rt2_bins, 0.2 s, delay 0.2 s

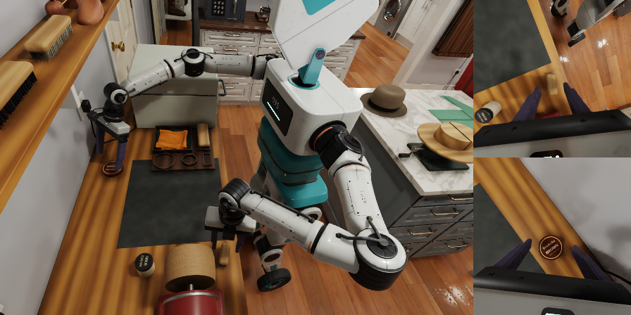R 704 -160 75, 28 20 -94, 58 -81 0, 106. L 370 291 84, 0 0 -100, -92 39 0, 59. Base. Camera 529 623 830, -29 -65 -71, -95 30 11

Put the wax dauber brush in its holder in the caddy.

0 128 128 128 128 128 128 43 128 128 128 128 128 128 139 128 128 128
